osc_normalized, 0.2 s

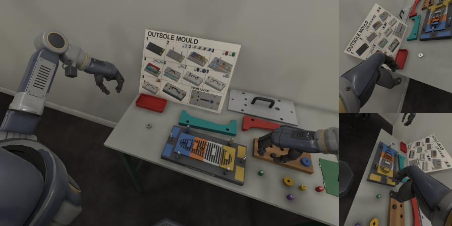R 429 -188 124, 1 5 -100, 30 95 5, 26, tips 15 26 124, 24 68 125, 7 67 126, -10 40 66, -21 39 60. L 485 401 163, 0 0 -100, -71 71 0, 24, tips 15 -27 125, 23 -66 125, 7 -66 125, -10 -40 66, -21 -39 59. Base. Camera 105 27 607, 60 22 -77, 34 -94 0

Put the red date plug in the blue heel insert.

[-0.002, -0.281, -0.026, -0.011, 0.005, -0.167, 0.44, 0.001, -0.007, -0.001, 0.000, 0.000, 0.000, 0.000, 0.000, 0.000, 0.000, 0.000, 0.000, 0.000, 0.000, 0.000, 0.000, -0.002, 0.001, 0.000, 0.000, 0.000, 0.50, 0.000, 0.000, 0.000, 0.000, 0.000, 0.000, 0.000, 0.000, 0.000, 0.000, 0.000, 0.000, 0.000, 0.000, 0.000, 0.000, 0.000, 0.000]
